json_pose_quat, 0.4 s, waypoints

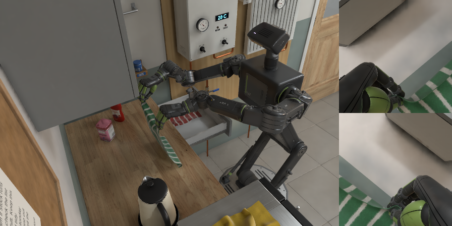R 656 -183 1234, 59 16 -79, 77 20 61, 0, tips 16 47 122, 22 55 126, 3 52 124, -12 49 122, -28 51 109. L 661 21 1231, 59 -13 -80, -78 18 -60, 0, tips 15 -43 125, 24 -53 127, 2 -46 125, -13 -47 122, -28 -49 109. Base. Camera 939 875 2002, -28 -73 -62, -90 43 -9
{"right": {"position": [0.656, -0.183, 1.234], "rotation": [0.195, 0.579, 0.749, 0.255], "gripper": 0.000, "thumb": [0.016, 0.047, 0.122], "index": [0.022, 0.055, 0.126], "middle": [0.003, 0.052, 0.124], "ring": [-0.012, 0.049, 0.122], "little": [-0.028, 0.051, 0.109]}, "left": {"position": [0.661, 0.021, 1.231], "rotation": [0.200, -0.590, 0.742, -0.247], "gripper": 0.000, "thumb": [0.015, -0.043, 0.125], "index": [0.024, -0.053, 0.127], "middle": [0.002, -0.046, 0.125], "ring": [-0.013, -0.047, 0.122], "little": [-0.028, -0.049, 0.109]}, "base": [0.000, 0.000, 0.000]}

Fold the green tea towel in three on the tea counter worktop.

{"right": {"position": [0.682, -0.182, 1.272], "rotation": [0.212, 0.573, 0.742, 0.277], "thumb": [0.019, 0.067, 0.111], "index": [0.020, 0.039, 0.119], "middle": [0.004, 0.048, 0.122], "ring": [-0.012, 0.050, 0.122]}, "left": {"position": [0.688, 0.022, 1.269], "rotation": [0.215, -0.584, 0.734, -0.270], "thumb": [0.018, -0.073, 0.111], "index": [0.019, -0.034, 0.118], "middle": [0.005, -0.040, 0.122]}}
